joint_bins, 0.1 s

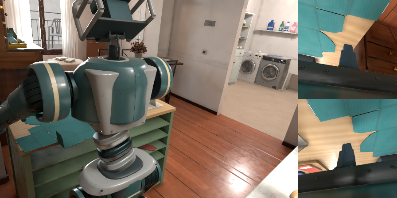R joints 53 30 -51 68 45 -69 21, 644 -243 87, 43 5 -90, -11 99 0, 0. L joints 47 27 -50 81 33 -80 45, 602 195 89, 43 5 -90, -11 99 0, 0. Torso joints 454. Base. Camera -579 383 663, 69 -63 -36, -65 -76 10

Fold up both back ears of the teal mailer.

128 128 128 127 128 128 128 0 128 128 128 128 128 128 128 0 128 128 128 128
